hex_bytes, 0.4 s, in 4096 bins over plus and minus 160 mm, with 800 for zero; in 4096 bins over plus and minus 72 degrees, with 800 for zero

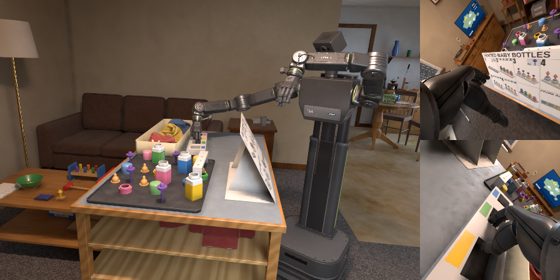R -50 477 1638, 0 100 0, -3 0 -100, 34, tips 12 16 104, 20 62 105, 5 63 105, -9 35 47, -18 35 43. L 327 176 1256, 0 100 0, 62 0 78, 81, tips 13 10 103, 18 -89 104, 3 -90 105, -11 -90 102, -24 -88 86. Base. Camera 521, 1 27 96, 100 -4 0

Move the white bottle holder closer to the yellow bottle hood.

7DA82D8B28047F1803C0E7FA7AC83680383181380382D815800800800800800800800800800800800800000800800800800800800800800800800800800800800800800800800
